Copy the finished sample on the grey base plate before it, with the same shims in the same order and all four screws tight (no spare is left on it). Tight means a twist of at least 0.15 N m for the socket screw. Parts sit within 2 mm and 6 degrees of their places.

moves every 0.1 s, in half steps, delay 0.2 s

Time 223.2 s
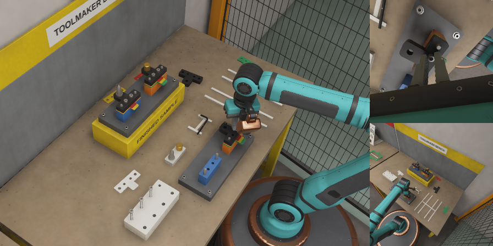C549 R562800500500600499598500520012

hold
hold
hold
R500498500
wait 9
R500498500500508500500
R500498500500520500500
R500498500500530500500
R500498500500536500500
R500498498500536500504
R500498498500538500500
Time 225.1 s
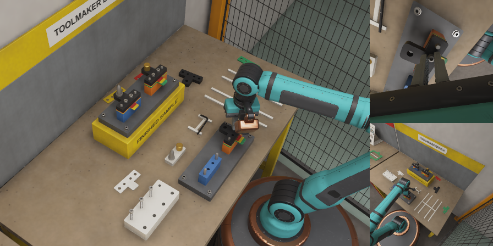C549 R562800500500600499599500510012

R502500500500538500504
R502500500500538500500
R502500500500536500500
R502500500500536500500
R500498500500538500500
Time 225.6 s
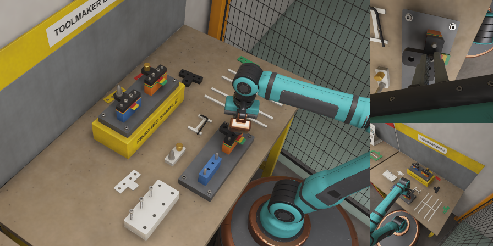C549 R562800500500600499598499481011

R500498500500538500500
R500498500500538500500
R500498500500536500500
R500498500500536500500
R500498500500538500500
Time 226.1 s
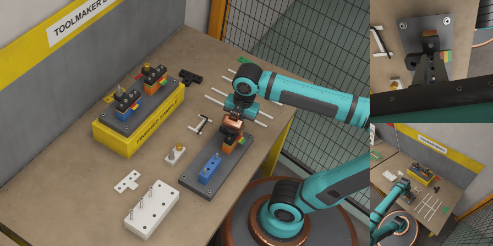C549 R562800500500600499589499454011

R500498500501538502500
R500498500501538502500
R500498500500530500500
R500498500500518500500
hold
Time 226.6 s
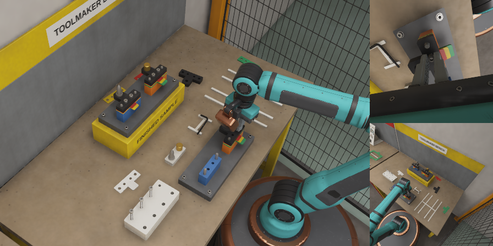C549 R562800500500600499572500430011

hold
hold
R500498500500504500500
R500498500500528500500
R500498500500556500500
R500498500500574500500
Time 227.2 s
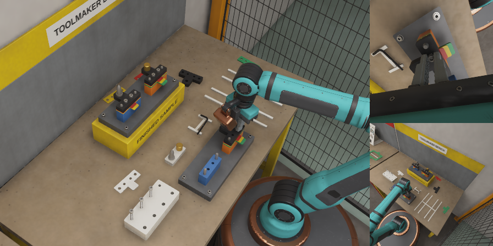C549 R562800500500600499565499424011

R500498500500580500500
R500498500500582500500
R500498500502582501500
R502498500502582500500
R502498500500582500500
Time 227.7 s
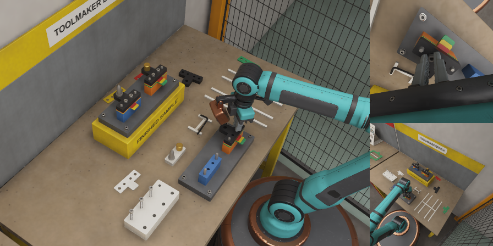C549 R562800500500600499519499402011

R502498500500578500500
R502498500500556500500
hold
hold
hold
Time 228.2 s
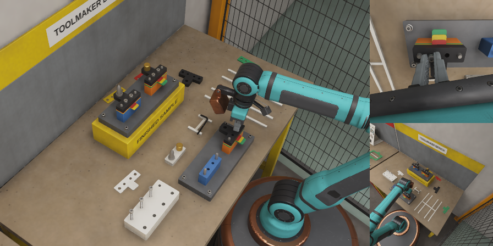C549 R562800500499600499461499408011

hold
R502498499500500500515
R502498499500500500510
hold
hold
